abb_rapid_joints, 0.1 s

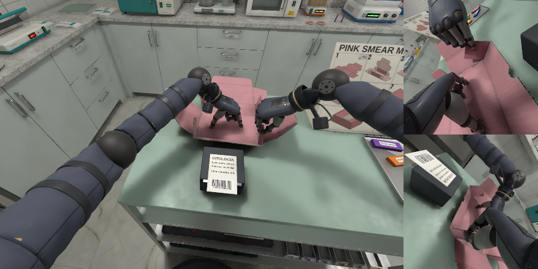R joints 71 58 -72 102 99 -60 -41, 524 -197 944, 12 -2 -99, 23 97 1, 0, tips 16 40 124, 17 51 125, 6 45 63, -10 43 56, -22 42 51. L joints 65 -2 -54 51 74 -73 -48, 604 -94 883, 2 0 -100, -6 100 0, 70, tips 14 12 123, 14 -104 124, 6 -44 74, -10 -41 66, -21 -39 60. Torso joints 672. Base. Head 0 49. Camera 121 2 1381, 66 0 -75, 0 -100 0
T_ROB_R: MoveAbsJ [71.1,57.7,-71.6,101.8,98.8,-60.1,-40.7], vmax, fine, tool0;
T_ROB_R: g_MoveTo 0.0;
T_ROB_R: Set_thumb [16.3,39.9,123.8];
T_ROB_R: Set_index [16.8,51.4,125.4];
T_ROB_R: Set_middle [6.4,44.6,62.7];
T_ROB_R: Set_ring [-10.0,43.1,55.8];
T_ROB_R: Set_little [-21.7,41.6,51.1];
T_ROB_L: MoveAbsJ [64.6,-1.5,-54.2,51.2,73.5,-72.5,-47.8], vmax, fine, tool0;
T_ROB_L: g_MoveTo 70.3;
T_ROB_L: Set_thumb [14.2,11.7,122.8];
T_ROB_L: Set_index [14.4,-103.5,124.3];
T_ROB_L: Set_middle [6.1,-43.6,74.0];
T_ROB_L: Set_ring [-9.6,-40.7,66.1];
T_ROB_L: Set_little [-21.0,-39.2,59.6];
Set_torso [671.6];
Set_base [0.0,0.0,0.0];
Set_head [0.1,48.9];

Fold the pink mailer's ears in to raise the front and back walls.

T_ROB_R: MoveAbsJ [70.9,57.1,-71.7,100.1,98.8,-60.1,-41.8], vmax, fine, tool0;
T_ROB_R: Set_thumb [20.4,66.5,110.9];
T_ROB_R: Set_index [22.2,24.8,111.5];
T_ROB_R: Set_middle [6.4,44.6,62.6];
T_ROB_R: Set_ring [-10.3,42.6,56.0];
T_ROB_R: Set_little [-21.2,41.2,51.5];
T_ROB_L: MoveAbsJ [64.2,-2.9,-54.8,47.0,73.3,-71.8,-50.0], vmax, fine, tool0;
T_ROB_L: g_MoveTo 55.4;
T_ROB_L: Set_thumb [17.0,5.9,123.6];
T_ROB_L: Set_index [15.7,-106.6,122.6];
T_ROB_L: Set_middle [6.1,-43.7,73.4];
T_ROB_L: Set_ring [-9.6,-40.7,66.3];
T_ROB_L: Set_little [-21.6,-39.3,60.0];
Set_torso [670.2];
Set_base [0.1,0.0,0.0];
Set_head [0.2,48.8];
